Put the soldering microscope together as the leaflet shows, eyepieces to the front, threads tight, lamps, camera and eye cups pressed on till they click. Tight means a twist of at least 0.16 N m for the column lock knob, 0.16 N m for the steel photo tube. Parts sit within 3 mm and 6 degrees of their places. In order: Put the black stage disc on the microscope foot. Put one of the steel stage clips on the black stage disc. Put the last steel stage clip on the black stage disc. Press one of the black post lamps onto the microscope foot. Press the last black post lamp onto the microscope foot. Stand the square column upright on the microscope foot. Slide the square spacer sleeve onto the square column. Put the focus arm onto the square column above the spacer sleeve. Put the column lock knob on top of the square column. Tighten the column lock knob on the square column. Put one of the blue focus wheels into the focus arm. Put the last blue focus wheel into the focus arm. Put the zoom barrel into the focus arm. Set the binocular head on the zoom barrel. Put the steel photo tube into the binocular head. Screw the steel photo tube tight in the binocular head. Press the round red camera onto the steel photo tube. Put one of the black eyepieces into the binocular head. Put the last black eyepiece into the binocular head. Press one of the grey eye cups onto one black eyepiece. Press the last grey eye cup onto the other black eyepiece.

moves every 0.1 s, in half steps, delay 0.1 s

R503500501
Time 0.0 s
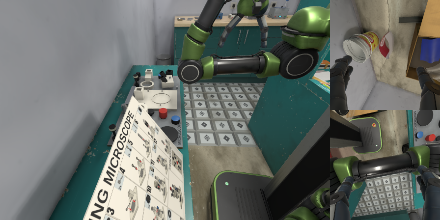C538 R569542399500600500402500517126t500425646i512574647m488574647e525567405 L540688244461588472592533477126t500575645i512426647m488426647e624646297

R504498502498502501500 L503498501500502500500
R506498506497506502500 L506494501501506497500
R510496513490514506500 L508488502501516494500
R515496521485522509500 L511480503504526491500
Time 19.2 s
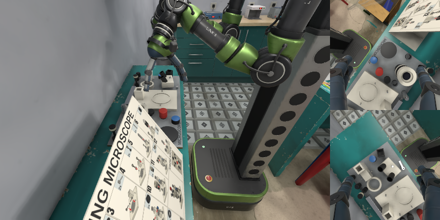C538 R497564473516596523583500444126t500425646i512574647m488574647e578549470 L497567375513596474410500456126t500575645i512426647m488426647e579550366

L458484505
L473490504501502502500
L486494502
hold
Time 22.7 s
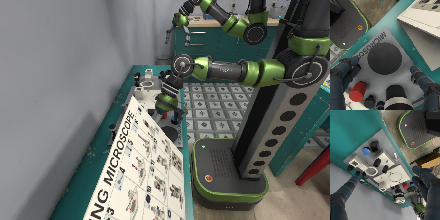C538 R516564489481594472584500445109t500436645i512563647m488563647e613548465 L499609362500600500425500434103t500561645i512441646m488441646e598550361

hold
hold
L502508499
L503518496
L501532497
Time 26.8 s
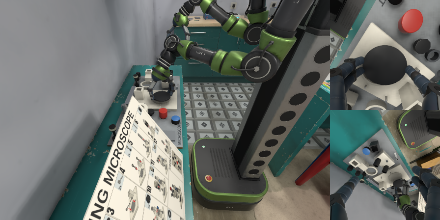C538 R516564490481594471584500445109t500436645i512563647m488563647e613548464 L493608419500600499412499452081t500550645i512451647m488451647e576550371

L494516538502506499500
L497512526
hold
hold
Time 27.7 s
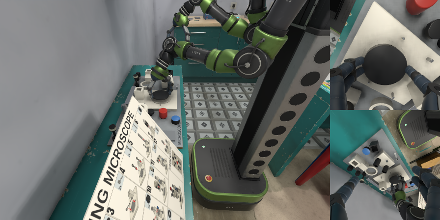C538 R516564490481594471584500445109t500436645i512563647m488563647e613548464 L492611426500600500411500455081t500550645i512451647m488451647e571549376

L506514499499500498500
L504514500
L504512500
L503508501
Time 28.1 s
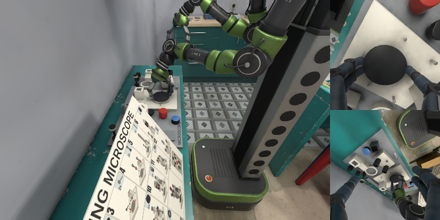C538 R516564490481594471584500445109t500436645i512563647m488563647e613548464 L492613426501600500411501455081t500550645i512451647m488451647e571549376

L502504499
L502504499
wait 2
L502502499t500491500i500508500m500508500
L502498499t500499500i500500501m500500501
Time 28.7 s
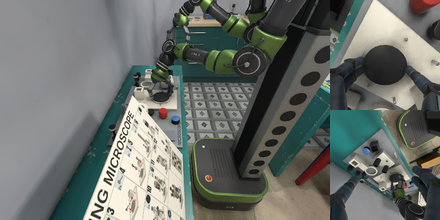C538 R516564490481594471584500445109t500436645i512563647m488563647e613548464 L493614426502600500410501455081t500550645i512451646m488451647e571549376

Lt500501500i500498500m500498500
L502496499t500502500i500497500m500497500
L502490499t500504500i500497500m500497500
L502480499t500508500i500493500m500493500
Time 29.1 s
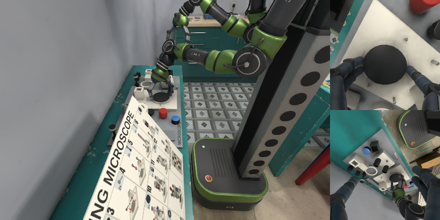C538 R516564490481594471584500445109t500436645i512563647m488563647e613548464 L492613426501600500411501455086t500552645i512449647m488449647e571549376

L504472498503496501500i500493500m500493500
L507466501504490503500
L517468516509480505500
L531472536512470507500
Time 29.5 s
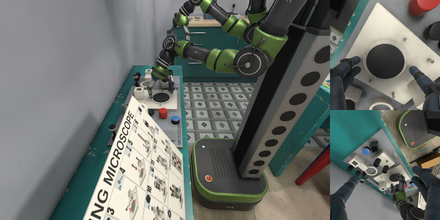C538 R516564490481594471584500445109t500436645i512563647m488563647e613548464 L493609426500600501412501453100t500559645i512442647m488442647e572549375

L548478559517464507500
L562484575519460507500
L570488586520458508500
L573492589520458508500
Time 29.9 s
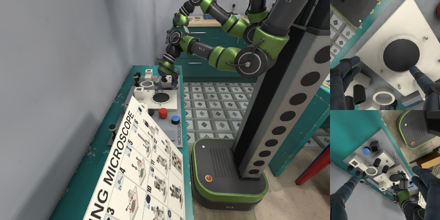C538 R516564490481594471584500445109t500436645i512563647m488563647e613548464 L500606435495599509423502437101t500560645i512442647m488442647e573549376

L569496584520460508500
L563502576519462507500
L552506564516466506500
L543510553514470507500
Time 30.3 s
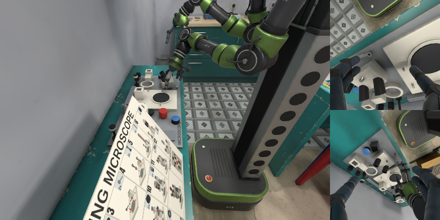C538 R516564490481594471584500445109t500436645i512563647m488563647e613548464 L510606449487598518438506422101t500560645i512442647m488442647e574548380

L531514538512476506500
L524516526509482505500
L516514515505488502500
L511510508504492503500
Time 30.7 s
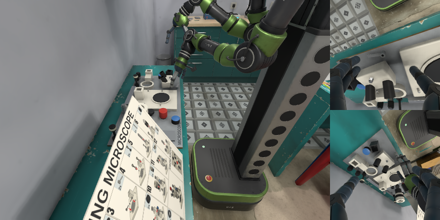C538 R516564490481594471584500445109t500436645i512563647m488563647e613548464 L515608456482596521449509415101t500560645i512442647m488442647e575548382

L506506504503494501500
hold
hold
hold
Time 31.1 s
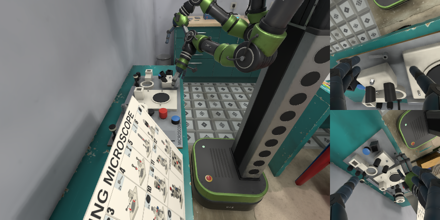C538 R516564490481594471584500445109t500436645i512563647m488563647e613548464 L516609456480596522452510413101t500560645i512442647m488442647e575548383

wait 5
Lt500491501i500508500m500507500
Lt500487501i500512500m500511500
Lt500488500i500512500m500511500
Lt500489500i500512500m500511500
Lt500489500i500512500m500511500
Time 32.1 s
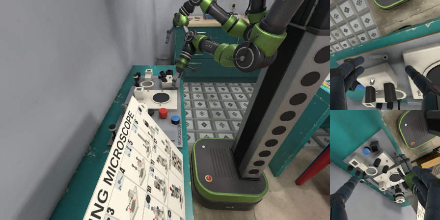C538 R516564490481594471584500445109t500436645i512563647m488563647e613548464 L516609456480596522452510413080t500549646i512452647m488451647e575548383

Lt500488500i500512500m500511500
Lt500488500i500512500m500512500
Lt500488500i500512500m500512500
Lt500487500i500512500m500512500
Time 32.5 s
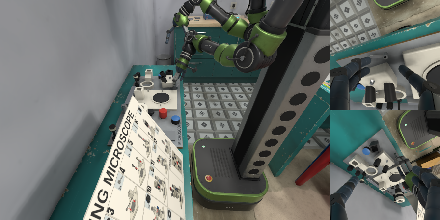C538 R516564490481594471584500445109t500436645i512563647m488563647e613548464 L516609456480596522452510413053t500535646i512466647m488463647e575548383

Lt500489500i500511500m500513500
Lt500494500i500505500m500506500
Lt500497500i500505500m500506500
Lt500495498i500504499m500503499
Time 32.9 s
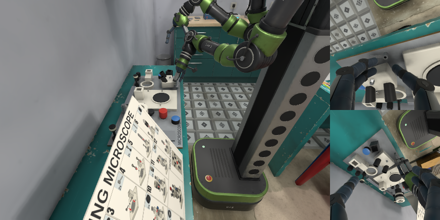C538 R516564490481594471584500445109t500436645i512563647m488563647e613548464 L516609456480596522452510413027t500522646i512478647m488477647e575548383

Lt500499500i500502500m500503500
L501504497
L503512496m500501500
L504524498500502500500
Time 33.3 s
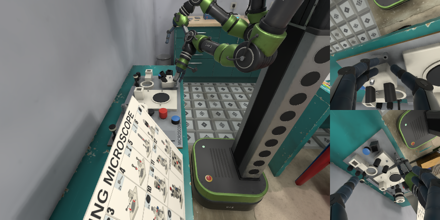C538 R516564490481594471584500445109t500436645i512563647m488563647e613548464 L516609456480596522452510413022t500520646i512480647m488480647e575548383

L504534500
L504538500
L504536498
L502528499
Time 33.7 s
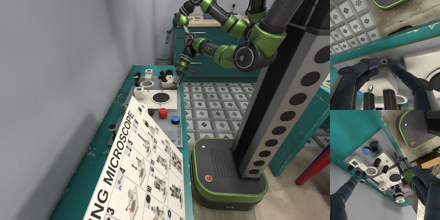C538 R516564490481594471584500445109t500436645i512563647m488563647e613548464 L516614456481596522451510413023t500521646i512480647m488481647e575548383

L502520499
hold
hold
hold
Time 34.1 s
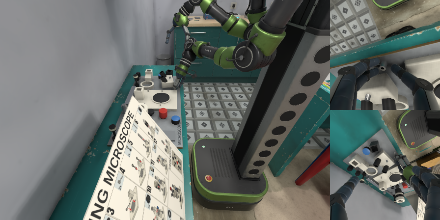C538 R516564490481594471584500445109t500436645i512563647m488563647e613548464 L516618456481596522451510413023t500520646i512480647m488481647e574548384

hold
Lt500494500i500505500m500505500
hold
Li500505500m500505500
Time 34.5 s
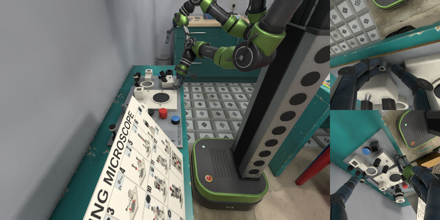C538 R516564490481594471584500445109t500436645i512563647m488563647e613548464 L516618456481596522451510413021t500520646i512481647m488481647e574548384

Lt500494500i500506500m500505500
Lt500494500i500505500m500505500
Lt500494500i500506500m500505500
Lt500493500i500506500m500505500
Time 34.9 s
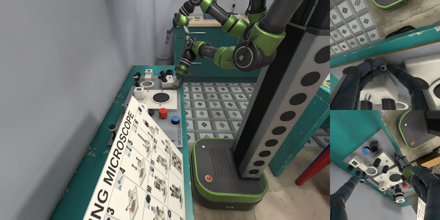C538 R516564490481594471584500445109t500436645i512563647m488563647e613548464 L516618456481596522451510413008t500513646i512488647m488488647e574548384

Lt500498499i500506499m500501499
L501496497t500495497i500503498m500503498
L501488497t500493496i500505497m500505498
L503468492500498500500t500494497i500504498m500504499
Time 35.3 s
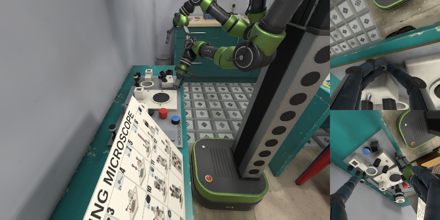C538 R516564490481594471584500445109t500436645i512563647m488563647e613548464 L516618457481596522451510414004t500511646i512490647m488490647e574548384

L507444486500494500500t500496498m500502499
L502436462502488499500t500496499m500502499
L488442428500480500500
L468458400500474500500i500505498m500503499
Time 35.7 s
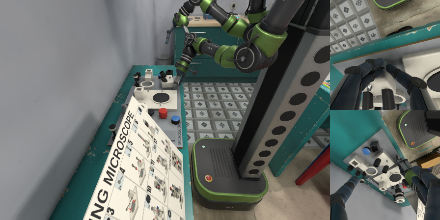C538 R516564490481594471584500445109t500436645i512563647m488563647e613548464 L516611455480596522453510412003t500510645i512489647m488490646e575548382

L450474386500472500500t500495498
L437484382500472500500t500494498i500506498
L432492382498472501500
L434494385498472501500
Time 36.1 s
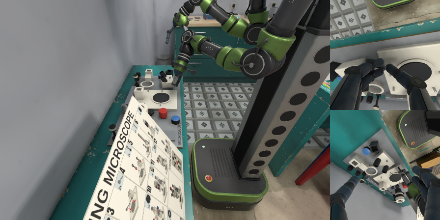C538 R516564490481594471584500445109t500436645i512563647m488563647e613548464 L510606438478596519466511407003t500510646i512489647m488490646e578550374

L437496391498474501500t500495498
L443498399498476501500
L449504411499478503500
L458508425499480503500
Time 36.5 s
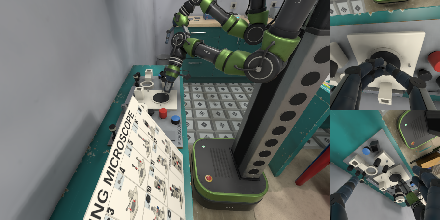C538 R516564490481594471584500445109t500436645i512563647m488563647e613548464 L499605421476596515480511403003t500510646i512489647m488490646e578550370

L467512440499484503500t500496498
L478510453498488501500t500497499i500505498
L486510467500492500500
L492506479m500502500
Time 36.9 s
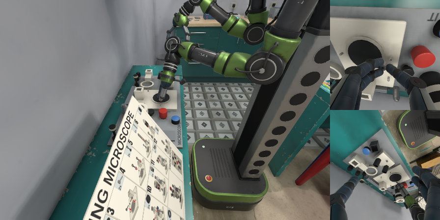C538 R516564490481594471584500445109t500436645i512563647m488563647e613548464 L493607410474596513489510401003t500510646i512489647m488490646e578550368

Lt500496498
L500500496498498501500
hold
hold
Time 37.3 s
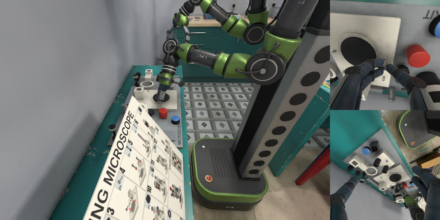C538 R516564490481594471584500445109t500436645i512563647m488563647e613548464 L492608408474596512491510401003t500510646i512489647m488490647e578550368

hold
L502502499503500496500
L502502499503498492500
L499504498506496488500
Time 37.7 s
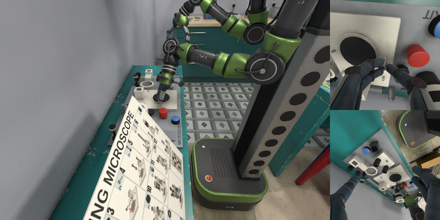C538 R516564490481594471584500445109t500436645i512563647m488563647e613548464 L492608408474596512491510401003t500510645i512489647m488490647e578550368

L499504498507496486500
L502504499506496488500
L502502499505498491500
L502500499502498495500
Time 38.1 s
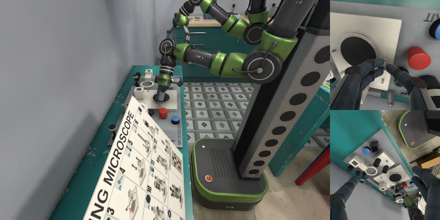C538 R516564490481594471584500445109t500436645i512563647m488563647e613548464 L492609408480597514494513401003t500510645i512489647m488490647e576550369

hold
hold
L502500499
hold
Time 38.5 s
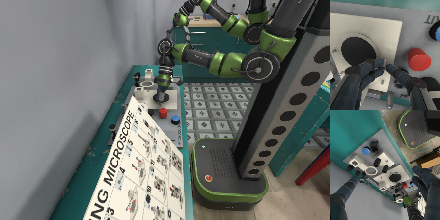C538 R516564490481594471584500445109t500436645i512563647m488563647e613548464 L492609408482597515495514401003t500510645i512489647m488490647e575550370

hold
L502498499496502500500
L502498499491502500500
L502496499485504501500t500497499m500503498
L501498502480506501500
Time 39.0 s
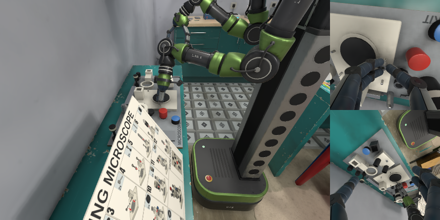C538 R516564490481594471584500445109t500436645i512563647m488563647e613548464 L492609408482598512495511401003t500510645i512489647m488490647e574550370

L501498502479506501500
L501498502480506501500
L501498502485504501500
L503498501489504501500
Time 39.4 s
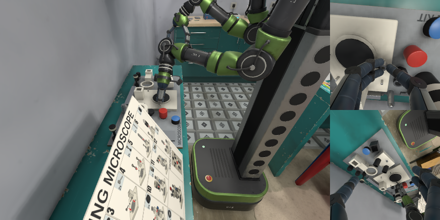C538 R516564490481594471584500445109t500436645i512563647m488563647e613548464 L491609408482598502491501400003t500511646i512490647m488491646e572549372

hold
L502498499
hold
hold
L502502499507498497500
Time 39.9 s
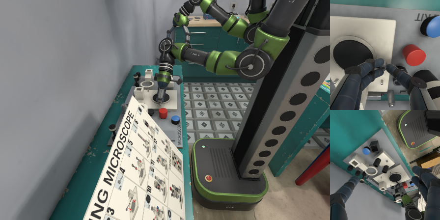C538 R516564490481594471584500445109t500436645i512563647m488563647e613548464 L492609408482598499490497401003t500511646i512490647m488491646e572549373

L501506497513496494500
L501508497518496491500
L501508497518496491500i500505498m500501500
L499510498514498493500
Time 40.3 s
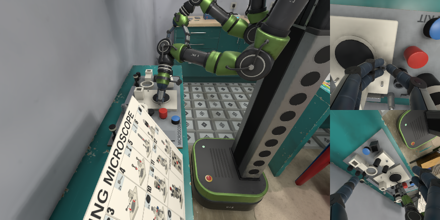C538 R516564490481594471584500445109t500436645i512563647m488563647e613548464 L492610408485599505492504400003t500511646i512490647m488491646e572549373

L500514500
L502514499
L502514499
L502510499
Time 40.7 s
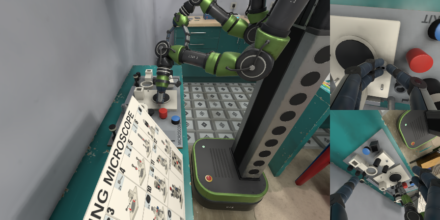C538 R516564490481594471584500445109t500436645i512563647m488563647e613548464 L491612408488599510492509401003t500511646i512490647m488490646e571549372

L502508499
hold
hold
hold
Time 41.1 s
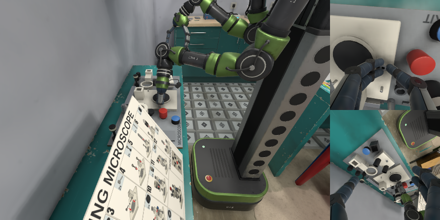C538 R516564490481594471584500445109t500436645i512563647m488563647e613548464 L492613408488599510492509401003t500511646i512490647m488490646e571549372

Lt500497499i500504498
Lt500499500i500501500m500501500
Lt500501500i500499500m500499500
Lt500502500i500498500m500497500
Lt500503500i500497500m500496500
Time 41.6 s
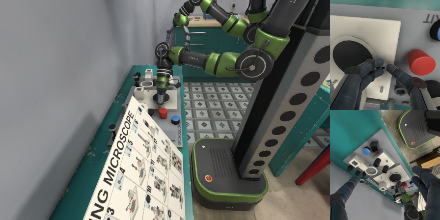C538 R516564490481594471584500445109t500436645i512563647m488563647e613548464 L492614408488599510492509401005t500511646i512489647m488490647e571549372

Lt500504500i500496500m500495500
Lt500507500i500493500m500493500
Li500495500m500495500
hold
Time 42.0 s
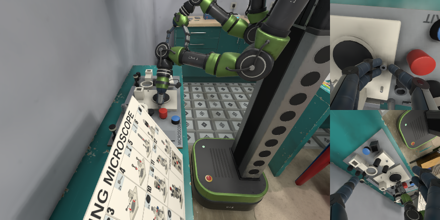C538 R516564490481594471584500445109t500436645i512563647m488563647e613548464 L492614408488599510492509401014t500516646i512485647m488485646e571549372

hold
hold
L502492499
L502484499
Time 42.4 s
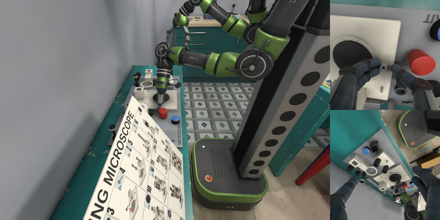C538 R516564490481594471584500445109t500436645i512563647m488563647e613548464 L492614408488599510492509401021t500520646i512482647m488482647e571549372

L502472499
L502466499
L502464499
L501470497
